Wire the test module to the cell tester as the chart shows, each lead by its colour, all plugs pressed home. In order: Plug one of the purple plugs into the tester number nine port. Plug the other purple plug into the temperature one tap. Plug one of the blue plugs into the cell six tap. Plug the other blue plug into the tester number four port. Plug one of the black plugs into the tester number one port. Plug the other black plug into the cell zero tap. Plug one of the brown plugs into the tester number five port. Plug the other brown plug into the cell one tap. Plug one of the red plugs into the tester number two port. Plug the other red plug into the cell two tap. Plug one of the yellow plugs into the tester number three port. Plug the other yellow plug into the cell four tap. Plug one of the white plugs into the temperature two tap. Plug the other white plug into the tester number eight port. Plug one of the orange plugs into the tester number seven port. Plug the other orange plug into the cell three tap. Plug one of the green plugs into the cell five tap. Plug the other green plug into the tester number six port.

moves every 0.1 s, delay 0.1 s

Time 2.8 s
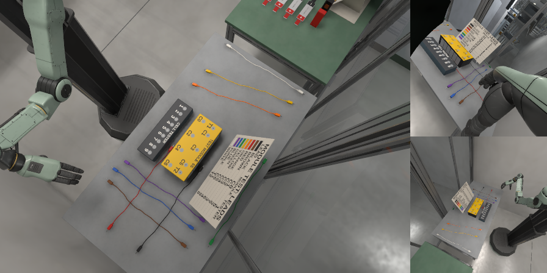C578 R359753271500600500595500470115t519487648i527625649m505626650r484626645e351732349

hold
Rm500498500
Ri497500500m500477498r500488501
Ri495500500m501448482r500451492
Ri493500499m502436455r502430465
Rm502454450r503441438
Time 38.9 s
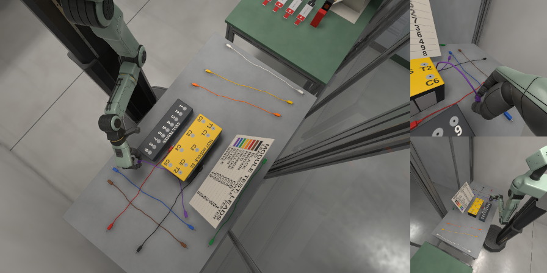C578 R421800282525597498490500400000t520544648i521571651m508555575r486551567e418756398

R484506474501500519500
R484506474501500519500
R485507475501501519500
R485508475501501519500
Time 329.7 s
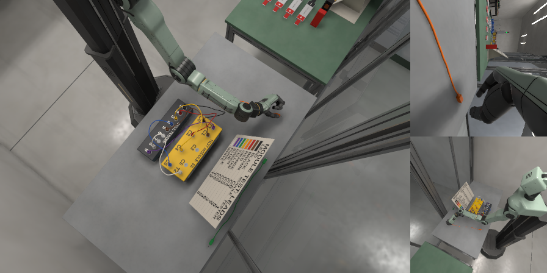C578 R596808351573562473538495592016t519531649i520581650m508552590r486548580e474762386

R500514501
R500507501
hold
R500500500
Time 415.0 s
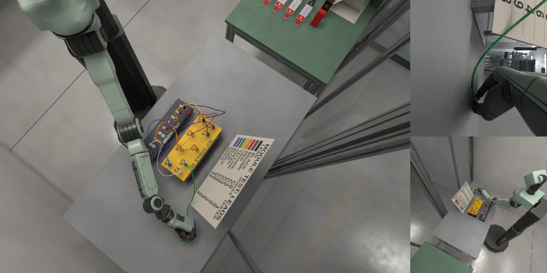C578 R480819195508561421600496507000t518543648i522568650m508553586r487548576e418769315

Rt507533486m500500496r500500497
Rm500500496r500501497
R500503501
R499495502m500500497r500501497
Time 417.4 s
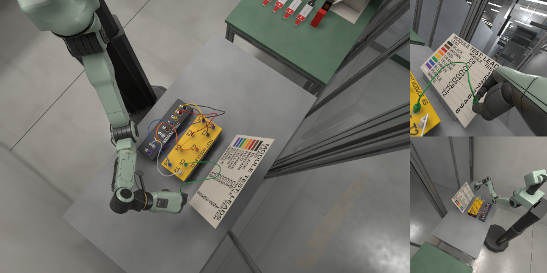C578 R477767246530595512594473480000t518542648i522568650m508554576r486551567e413767311

R502503510508499500500t509531487i506468485
Rt509528489i506471487
R500500501t508521493i504478491m500500499r500501499
Rt506515495i503484494
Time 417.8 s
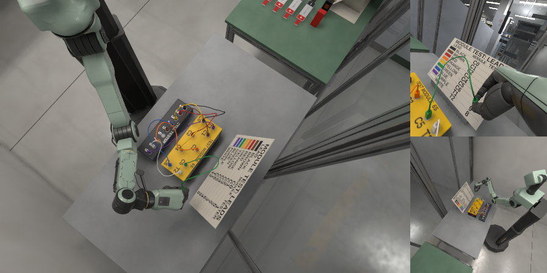C578 R478768250529593521594475478000t520542648i522568650m508554576r486551567e413767311

Rt504515495
Rt502516495
B494500500
B484500500
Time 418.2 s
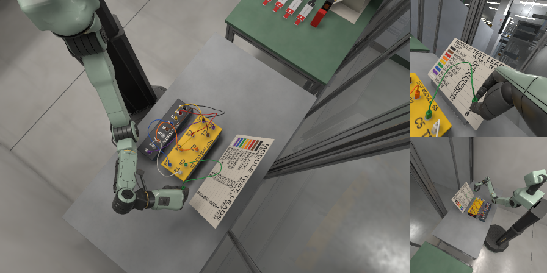C578 R478768250529593521594475478001t522541648i522569651m508554575r486552566e413767312

R499499502500500500500 B474500500
R498497504 B465500500
B456500500
B450500500
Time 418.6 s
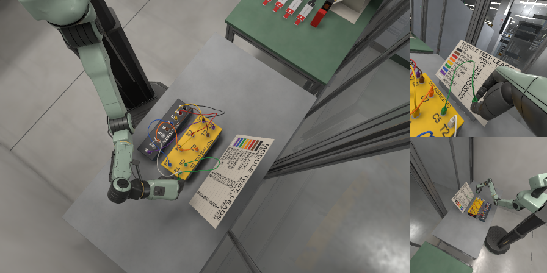C578 R472768262529593521595476478001t522541648i522569651m508554575r486552566e409767320

B445500500
B443500500
Rt501516495m500500501r500499501 B443500500
B445500500
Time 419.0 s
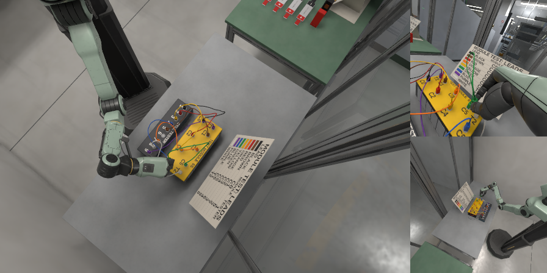C578 R459768287529593521594475478001t522541648i522569651m508554575r486552566e394767347

B450500500
B456500500
B464500500
B473500500
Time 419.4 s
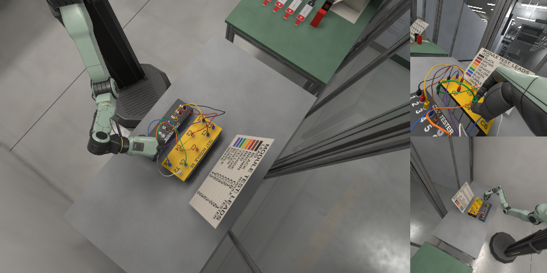C578 R449767304529593521594475478001t521541648i522568651m508554576r486551567e385767365

B484500500
B494500500
hold
Rt500516495i502483494
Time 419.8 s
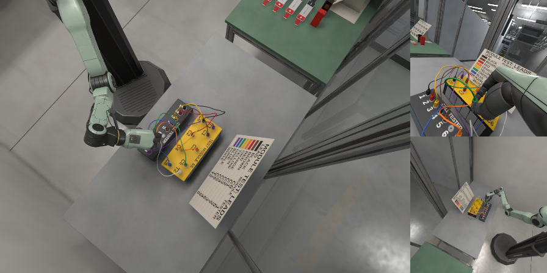C578 R447768308529593521594475478001t521541648i522569651m508554576r486551567e383767369

hold
hold
R500502505503500500500
R501507507506499501500
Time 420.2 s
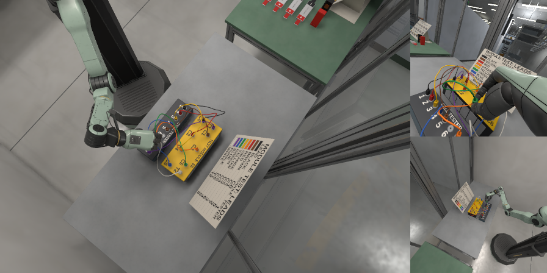C578 R447768309529593523594476478001t519541648i522568651m508554576r486551567e383767369

R502514509509499502500
R501518511512499502500
R500522510513498503500
R500525507514497505500
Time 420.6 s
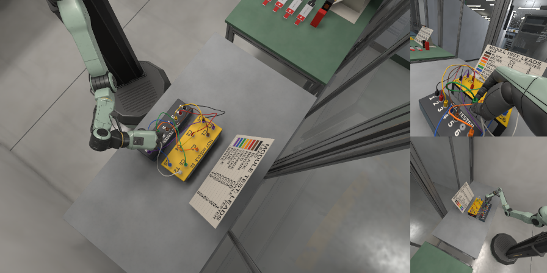C578 R448776314525589539596483477001t519541648i522568651m508554576r486551567e384768369

R501527504514497506500t502518494i503481492
R501527503514497506500t503521493i504478491
R501527502511497506500t504525491i505474489
R500525501507498505500t504528489i505472487
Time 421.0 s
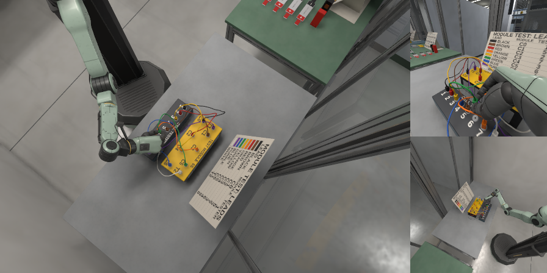C578 R448786316516581556598495479001t519541648i522568650m508554576r486551567e385765367

R500520501503499503500t504532487i506468484
R500514500t504531487i506469485
R499508500t503523492i503475490m500500499r500501499
Rt502516495i502482494
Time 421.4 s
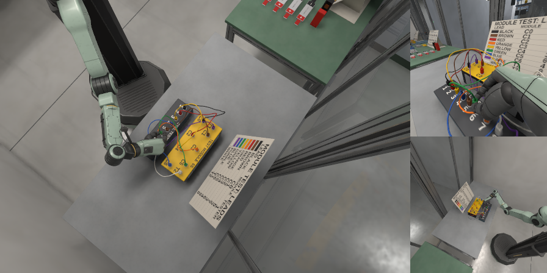C578 R447794316512579560598500481000t519542648i522568650m508554576r486551567e387763365

hold
Rt502517495
Ri503481493m500500501r500500501
hold
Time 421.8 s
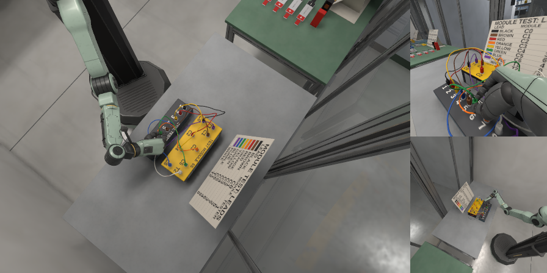C578 R447794316512579560598500480001t518541649i522568651m508554575r486552566e386764366

hold
hold
hold
R500505499499500500500
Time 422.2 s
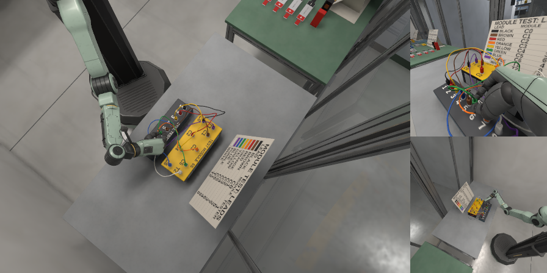C578 R447794316512579560598500480001t518541649i524567651m508554576r486552567e386764366

R500509499498500500500
R500507499
hold
Rt503522493i502478491
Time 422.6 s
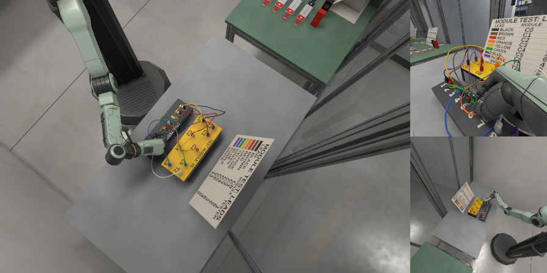C578 R447797316512580558598500480001t518541649i524567651m508554576r486552567e386764366

Rt504526491i503474489
Rt504529489i503471487
Rt505532487i505468484
Rt505536485i507465482
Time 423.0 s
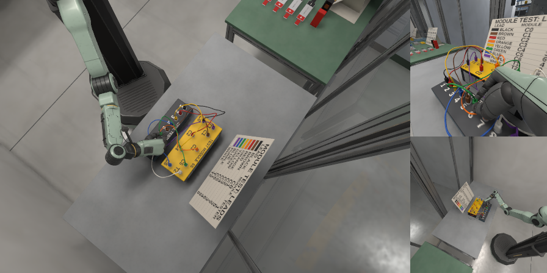C578 R447797316512580558598500480001t518541649i522567651m508554576r486552567e386764366

Rt506537484i508463481
hold
R501501500501500500500
R502502500502500500500
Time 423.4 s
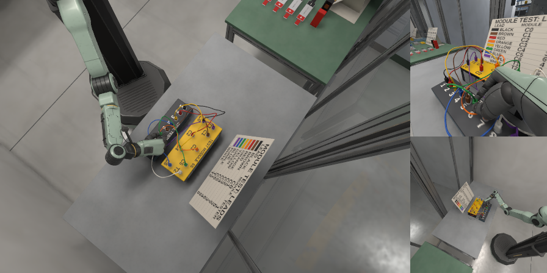C578 R447797316512580558598500480000t518541649i522567651m508554576r486552567e386764366

R502502499
R501503499
R500504500
R500506500
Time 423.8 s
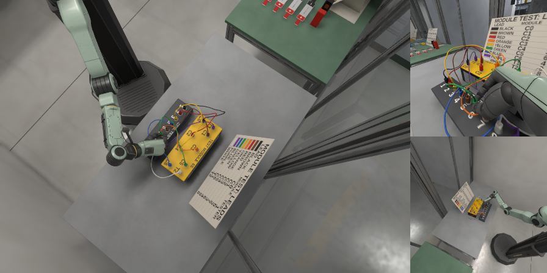C578 R448798316512579560598500480000t518541649i522567651m508554576r486552567e387764366

R500506499
R501505499
R501504499
hold
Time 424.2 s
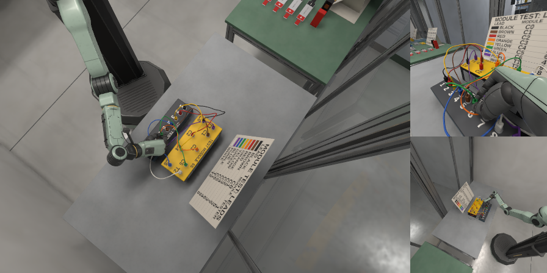C578 R448799316512579560598500480000t518541649i522567651m508554576r486552567e387764366

hold
R500507500
R499511500
hold
R500507500
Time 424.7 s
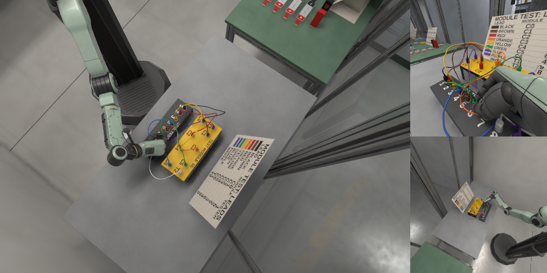C578 R448801316512580559598500480000t519541649i522567651m508554576r486552567e387764366

hold
hold
R499509500
R499512500
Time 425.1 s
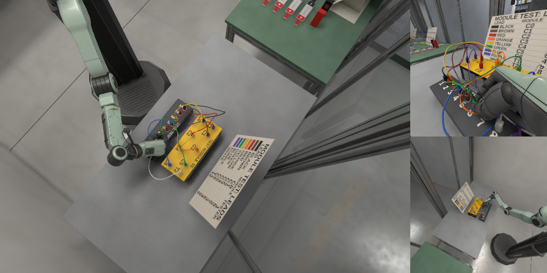C578 R448801316512580559598500480000t519541649i522567651m508554576r486552567e387764366

R499514501
R499516501
hold
R499512501
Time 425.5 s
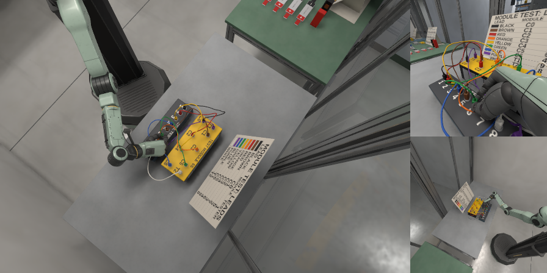C578 R448802316512580559598499480000t520541649i522567651m508554576r486552567e387764366

hold
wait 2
R499508501
R500504501
R500500501
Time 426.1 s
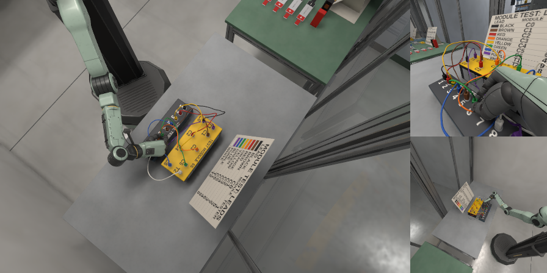C578 R448802316512580559598500480000t520541649i522567651m508554576r486552567e387764366

R500497500
hold
hold
hold
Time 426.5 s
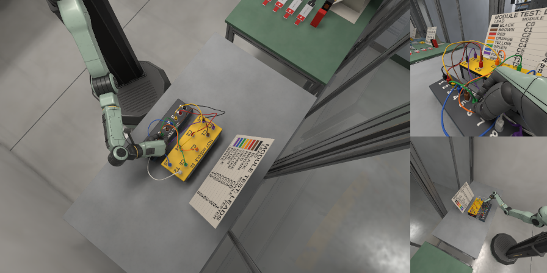C578 R448802316512580559598500480000t519541649i522567651m508554576r486552567e387764366

R500498499
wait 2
R500500499t505534486i507466483m500500501r500499501
R500502499t503518493i503483492m500498504r500498505
R500503499t501500499i500503498m500500507r500498507
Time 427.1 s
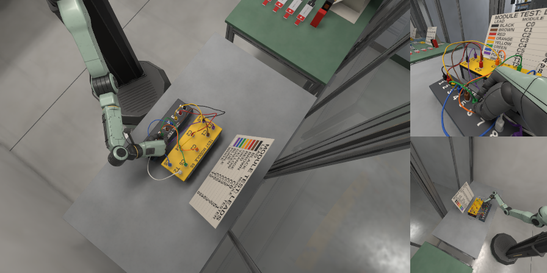C578 R448802316512580559598500480000t519541649i522567651m508554576r486552567e387764366

R500502499t500493500i499510499m500499507r500496509
R499496496t500493500i499511500m500500505r500498508
R499489493t499493501m500500503
R498484491t498495500i500503500m500500503
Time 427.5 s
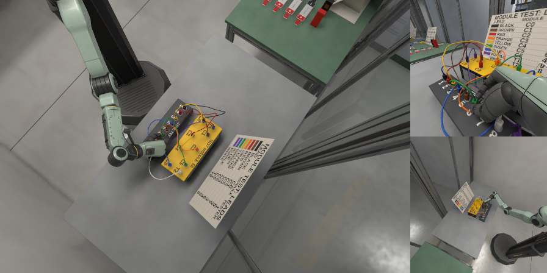C578 R448801315512580559598500480011t522535649i521577650m508553584r487548579e387763365

R497482490t497498500i500499500
R497484491m500500503
R498488493t497501499
R500494497t498502499m500500502
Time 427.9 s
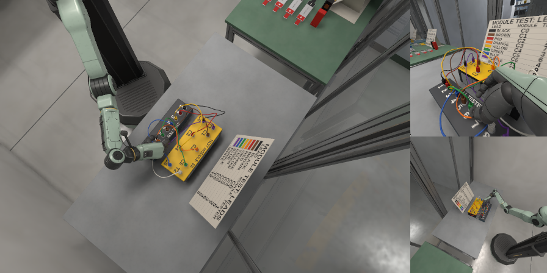C578 R447794311512579560598500480015t520531649i521578650m508553587r486548580e387760362

Rt500502500m500500502
Rt501502500
R500500500
R500498500t501498500i499503500
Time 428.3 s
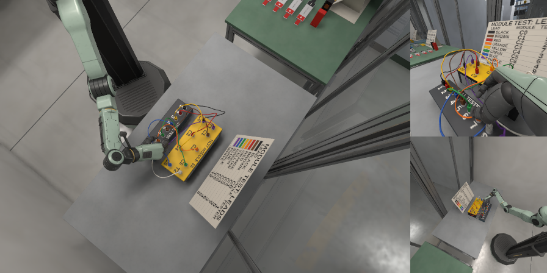C578 R447793311512579560598500480013t519534648i521578650m508553590r486548580e387758361

R500491500t501494500i499507500
R500483499499501499500t501491500i499510500
R502475498496504497500t500489500i499511500
R504470496493507495500t500489500i500511500
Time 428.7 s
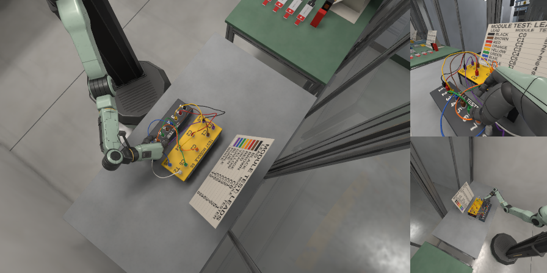C578 R447787310514580558598499479023t520527648i520586650m508553590r486548580e386759361

R507465491491506494500t500491500i500508500
R509461487491504494500
R511460483491500495500
R512463480492496496500
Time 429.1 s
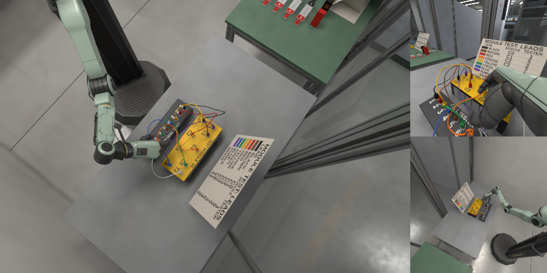C578 R450774306524585547595488472038t520517648i520595650m508553590r486548580e386760361

R512467479494495497500
R511472480495495498500
R509479485496496498500
R506486490497498499500
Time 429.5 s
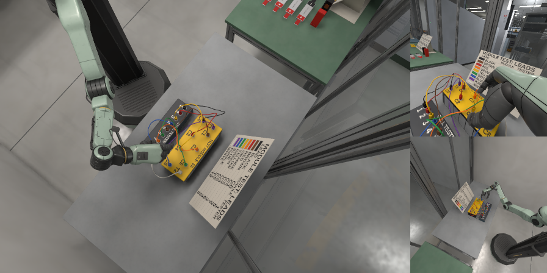C578 R456759297525588540596481480039t520517648i520596650m508553590r486548580e390747353

R502493495
hold
R500501500
hold
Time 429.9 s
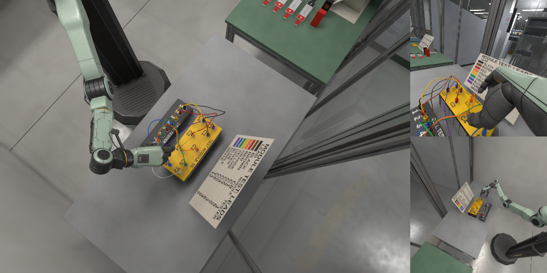C578 R457755294525589538596480483039t520517648i520596650m508553590r486548580e391742350

hold
hold
hold
hold
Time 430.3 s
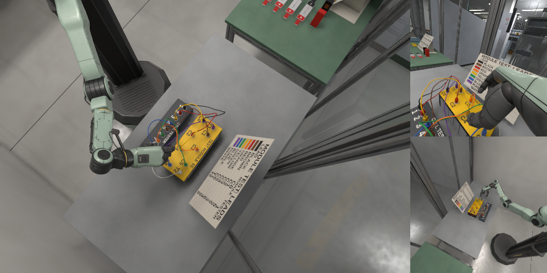C578 R457755294525589538596480483039t520517648i520596650m508553590r486548580e391742350

hold
hold
hold
hold
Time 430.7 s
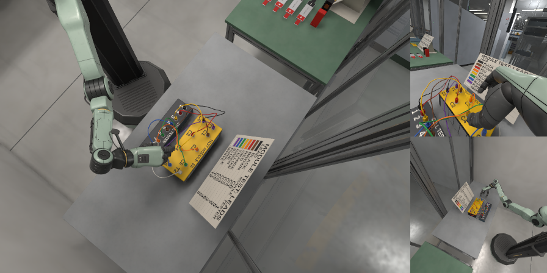C578 R457755294525589538596480483039t520517648i520596650m508553590r486548580e391742350

done
